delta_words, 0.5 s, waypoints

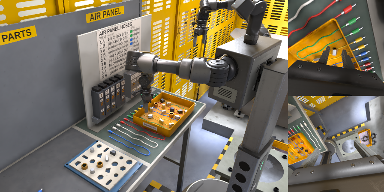R 427 570 1791, 0 100 0, 70 0 71, 110. L 25 853 1315, 0 100 0, -23 0 97, 38. Base. Camera 936, 1 50 87, 100 -2 0

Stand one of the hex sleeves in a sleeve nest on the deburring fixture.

R right 0 L right 42 down 20 away 86 cw 29 B500500500
